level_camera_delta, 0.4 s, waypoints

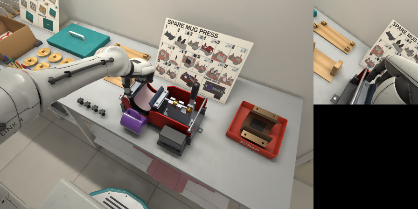R -101 608 540, -3 100 1, 49 0 87, 65, tips 21 8 177, 21 124 178, 9 64 89, -15 61 79, -31 59 73. Base. Camera 730, -1 81 58, 100 2 0

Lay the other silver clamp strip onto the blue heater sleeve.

R500501499500500500507t500495500i500504500m500499504r500499502l501499503 B500500500
